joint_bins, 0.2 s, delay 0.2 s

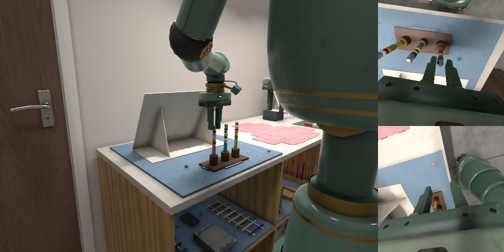R joints 9 17 -7 102 147 138 44, 378 -287 1010, 0 0 -100, -100 -8 0, 40. L joints 41 1 -65 66 70 -104 -93, 417 2 964, -1 0 -100, 0 100 0, 21. Torso joints 564. Base. Camera -174 499 1142, 81 -53 -23, -55 -84 0

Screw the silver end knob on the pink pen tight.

128 128 128 128 128 128 128 93 128 128 128 128 128 128 128 40 128 128 128 128
